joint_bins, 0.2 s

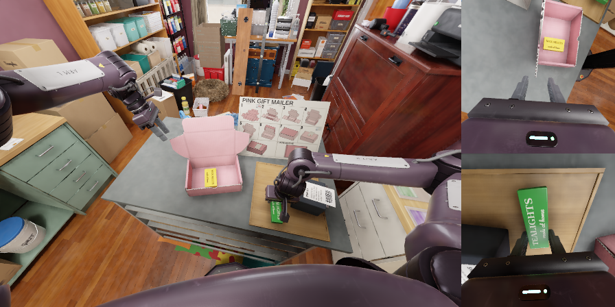R joints 74 62 -100 124 -71 -29 164, 375 -238 31, 17 -5 -98, 27 96 -1, 41. L joints 113 19 -137 54 -57 60 -137, 634 182 229, -10 -36 -93, -100 2 10, 40. Torso joints 787. Base. Head -9 49. Camera 134 -13 645, 65 -10 -75, -15 -99 0

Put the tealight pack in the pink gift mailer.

139 131 138 140 108 141 141 81 128 128 128 128 128 128 128 93 128 128 128 128 128 128
